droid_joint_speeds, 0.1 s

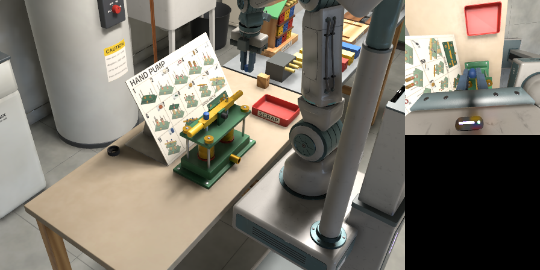R joints 5 4 -23 117 2 59 58, 403 -175 243, 1 -1 -100, -100 -5 -1, 17. Torso joints 506. Base. Camera -292 920 965, 49 -62 -61, -78 -63 0

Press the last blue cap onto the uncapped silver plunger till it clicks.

[-0.31, -0.35, 0.31, 0.33, -0.14, 0.01, 0.69, 1.00, 0.000, 0.000, 0.000, 0.00]
